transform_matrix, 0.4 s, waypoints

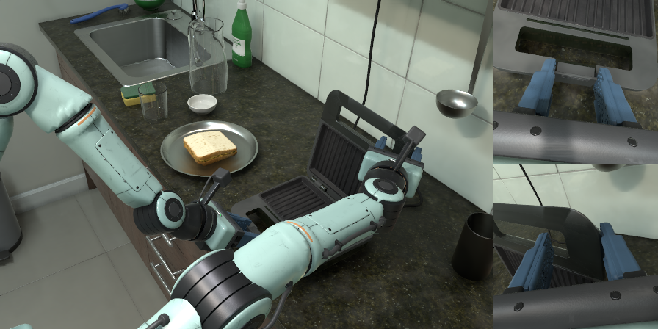R 739 10 1093, 81 55 -19, 54 -84 -9, 53. L 475 100 943, 79 0 -62, 0 -100 0, 45. Camera 92 -478 1630, 43 67 -60, 84 -54 1
right matrix: 0.209 0.541 0.814 0.739 0.027 -0.836 0.549 0.010 0.977 -0.093 -0.189 1.093; gripper: 0.053
left matrix: 0.616 -0.004 0.788 0.475 -0.002 -1.000 -0.004 0.100 0.788 0.001 -0.616 0.943; gripper: 0.045

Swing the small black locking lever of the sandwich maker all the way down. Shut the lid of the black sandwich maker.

right matrix: 0.157 0.585 0.795 0.727 0.088 -0.810 0.579 0.008 0.984 -0.021 -0.179 1.093; gripper: 0.051
left matrix: 0.601 -0.004 0.800 0.470 0.000 -1.000 -0.005 0.100 0.800 0.003 -0.601 0.941; gripper: 0.044
